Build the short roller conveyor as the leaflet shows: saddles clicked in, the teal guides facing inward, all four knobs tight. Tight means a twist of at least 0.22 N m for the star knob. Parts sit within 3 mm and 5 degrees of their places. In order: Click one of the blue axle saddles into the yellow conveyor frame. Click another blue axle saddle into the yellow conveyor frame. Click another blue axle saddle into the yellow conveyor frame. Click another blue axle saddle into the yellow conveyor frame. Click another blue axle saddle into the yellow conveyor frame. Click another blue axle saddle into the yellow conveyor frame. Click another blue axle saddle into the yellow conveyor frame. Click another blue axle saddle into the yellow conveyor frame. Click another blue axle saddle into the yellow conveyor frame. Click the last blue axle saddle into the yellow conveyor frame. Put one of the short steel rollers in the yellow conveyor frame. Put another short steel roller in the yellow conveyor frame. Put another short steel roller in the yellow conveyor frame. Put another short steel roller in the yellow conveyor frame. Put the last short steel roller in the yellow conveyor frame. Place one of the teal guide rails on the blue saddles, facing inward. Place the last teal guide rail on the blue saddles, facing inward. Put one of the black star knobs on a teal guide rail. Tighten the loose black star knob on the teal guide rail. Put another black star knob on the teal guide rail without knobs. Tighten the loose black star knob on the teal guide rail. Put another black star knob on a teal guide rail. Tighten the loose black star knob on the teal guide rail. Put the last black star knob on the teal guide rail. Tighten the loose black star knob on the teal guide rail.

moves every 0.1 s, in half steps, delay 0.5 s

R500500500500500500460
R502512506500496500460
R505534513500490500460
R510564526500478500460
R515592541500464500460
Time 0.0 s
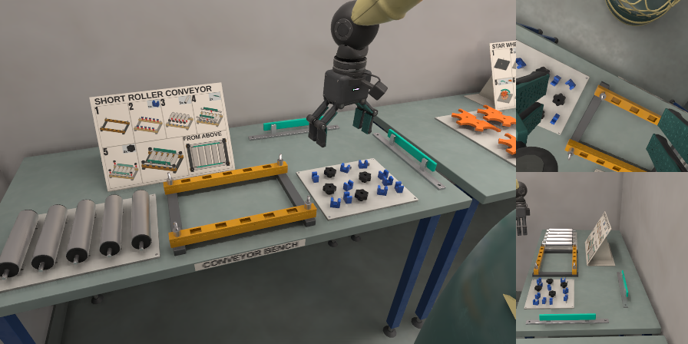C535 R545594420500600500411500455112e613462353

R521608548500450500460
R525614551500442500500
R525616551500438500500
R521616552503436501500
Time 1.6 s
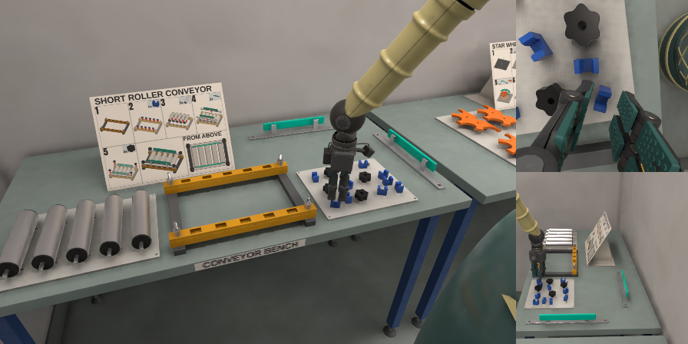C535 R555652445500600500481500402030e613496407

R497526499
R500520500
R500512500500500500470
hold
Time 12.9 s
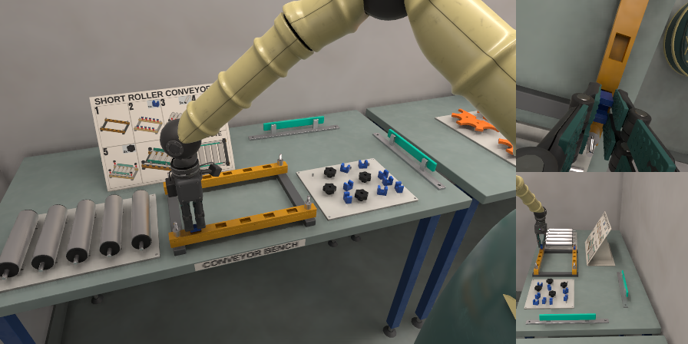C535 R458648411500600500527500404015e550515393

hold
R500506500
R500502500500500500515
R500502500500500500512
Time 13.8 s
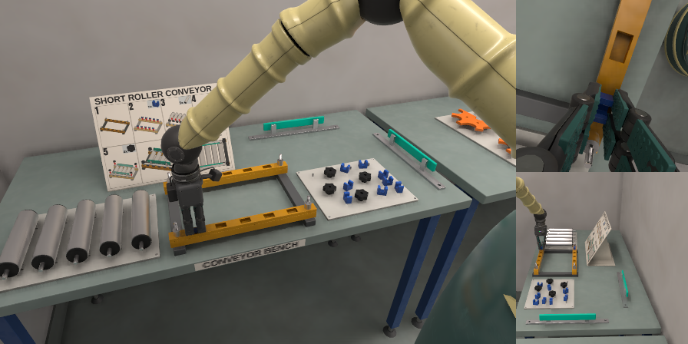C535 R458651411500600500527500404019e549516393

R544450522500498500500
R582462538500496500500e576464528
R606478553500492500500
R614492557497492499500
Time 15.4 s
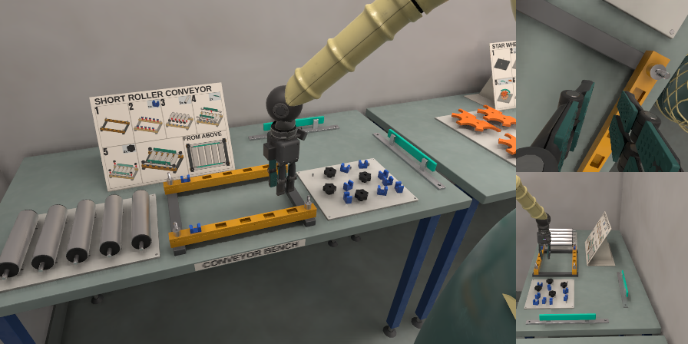C535 R521641443499600500545500411030e607502412

R605522549501494497500
R587540545499494498500e560536519
R551548528e533534520
R523544511e502522516
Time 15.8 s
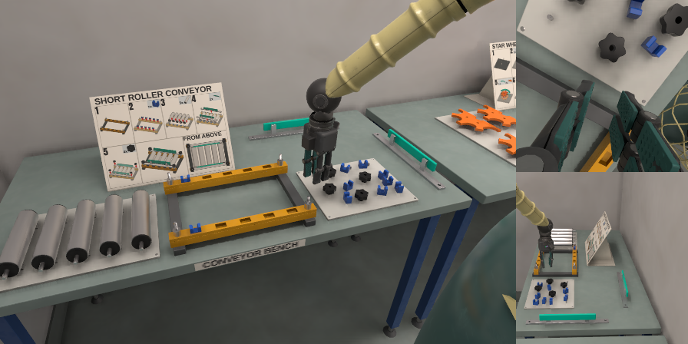C535 R547641455500600500552500415030e630504415

R503524501e490508508
Re494500502
hold
hold
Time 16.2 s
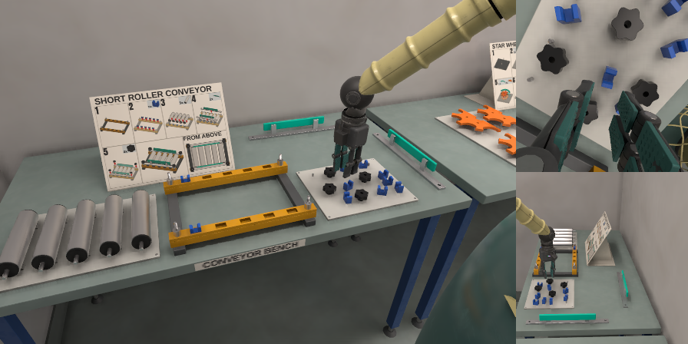C535 R568647466500600499556500417030e644510418

R501512496
R500522494502498499500
R501528496
R501528497
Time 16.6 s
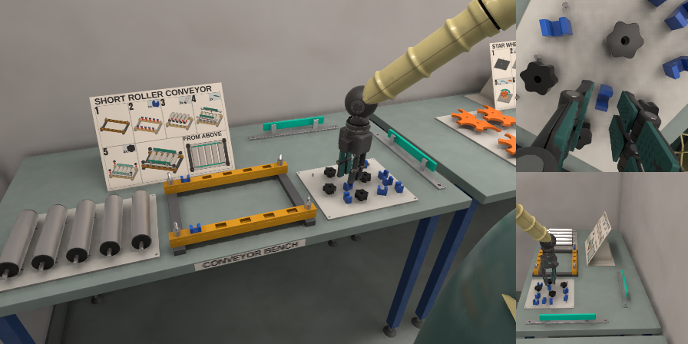C535 R569651466500600500556500417030e643512419

R499522498
R497512499500500500470
R499504498
hold
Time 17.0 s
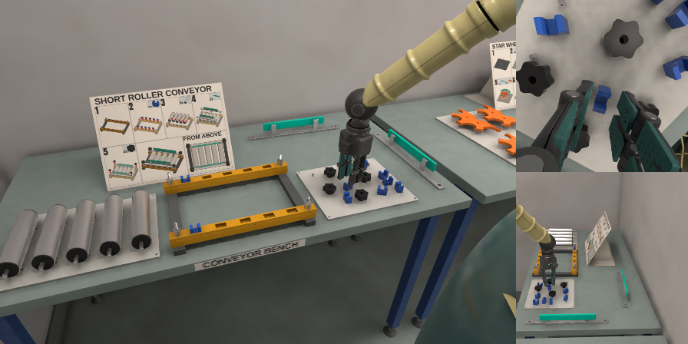C535 R569655466500600500557500418030e641513420

R500500500
R498496501
R498474501
R490448502500502500500
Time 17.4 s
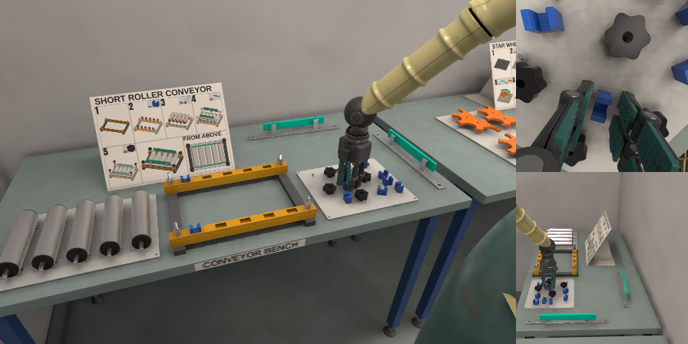C535 R569659466500600500557500418018e639514421

R458428502500504500500e496476482
R421426505500506500500
R390448508499508498500
R370472506499510498500
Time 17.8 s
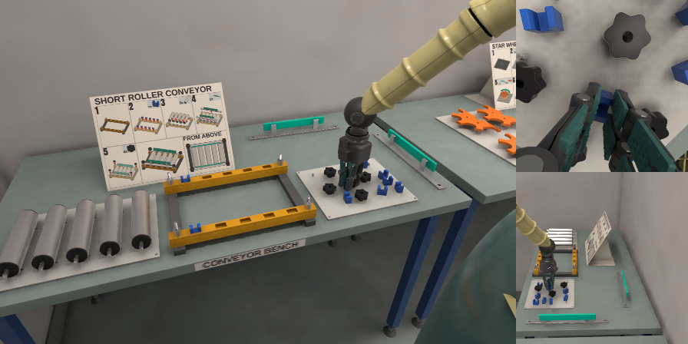C535 R569658466500600500557500418015e640513420

R365492509500512500500
R370498511501512502500
R373500512501512502500e403528514
R372498510501512502500
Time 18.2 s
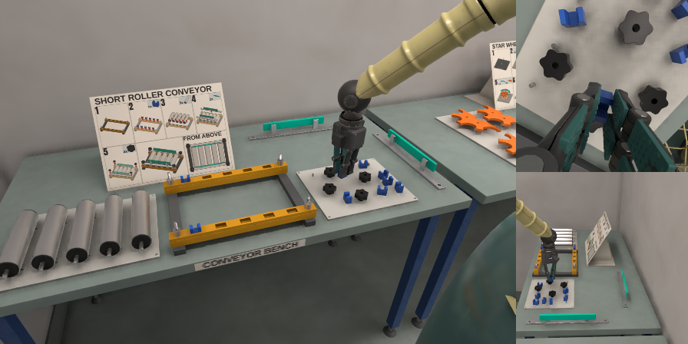C535 R558644466500600501554500416015e632508418

R370500511501514502500
R368500512501514502500
R369498509503512501500
R370500506503512501500
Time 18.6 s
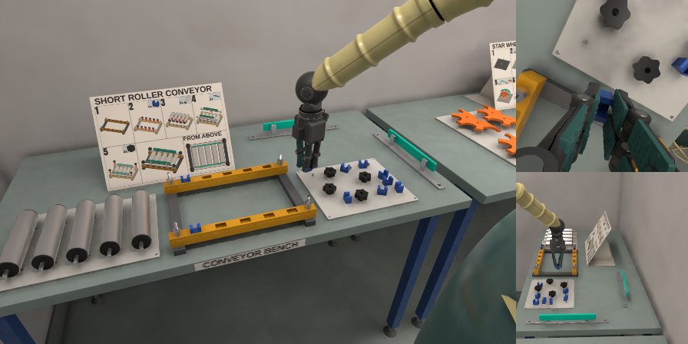C535 R529642468501600500547499412015e609512420

R370502505503512501500e401554491
R372506506503510501500
R379512508501508502500
R389516506501508502500
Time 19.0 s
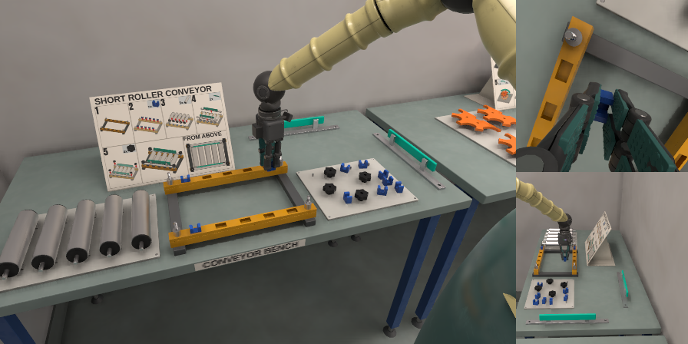C535 R501641470501600499538499407015e585520419

R420522503
R456526503
R486516503
R499504503
